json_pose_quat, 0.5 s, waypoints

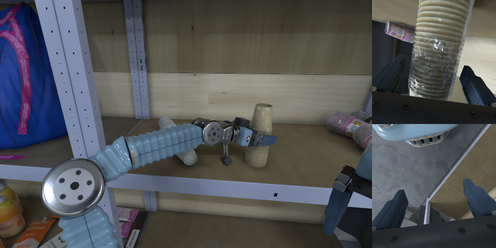R 309 47 145, 0 0 -100, 0 100 0, 94. L 577 371 109, 95 -17 -25, 17 98 0, 94. Camera 30 75 368, 58 73 -36, 78 -62 0
{"right": {"position": [0.309, 0.047, 0.145], "rotation": [0.000, 0.000, -1.000, 0.000], "gripper": 0.094}, "left": {"position": [0.577, 0.371, 0.109], "rotation": [0.611, 0.070, 0.786, -0.052], "gripper": 0.094}}

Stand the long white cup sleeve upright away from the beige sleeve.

{"right": {"rotation": [-0.001, 0.000, -1.000, 0.000]}, "left": {"position": [0.506, 0.390, 0.132], "rotation": [0.570, 0.157, 0.806, -0.027]}}
